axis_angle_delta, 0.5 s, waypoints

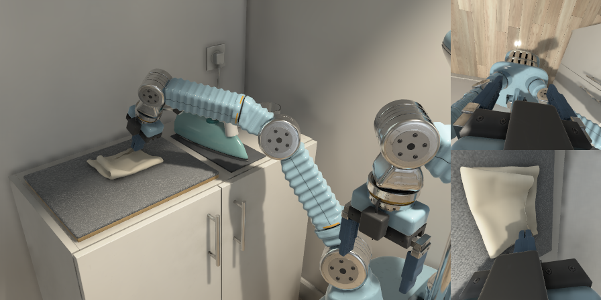R 296 -755 861, 3 -48 -88, 7 -88 48, 1. L 312 -20 957, 0 0 -100, 0 -100 0, 94. Camera 816 200 1428, -58 -66 -48, -75 66 0

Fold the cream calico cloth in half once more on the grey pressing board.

right position: -0.5 -2.2 -2.3; rotation: -0.66 0.40 -0.63 0.1; gripper: 0.6
left position: 0.0 0.0 0.0
